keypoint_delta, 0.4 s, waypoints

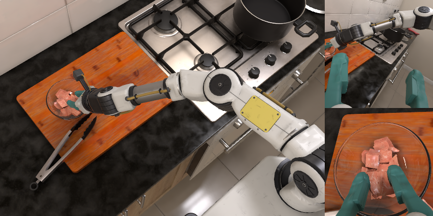R -177 1038 529, -61 70 37, 51 0 86, 22. L -123 789 103, 37 7 93, 93 -9 -36, 72. Camera 1138, 8 89 44, 100 -9 0

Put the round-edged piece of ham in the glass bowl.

R497503502499497505495497497 L501500500501499499501499499
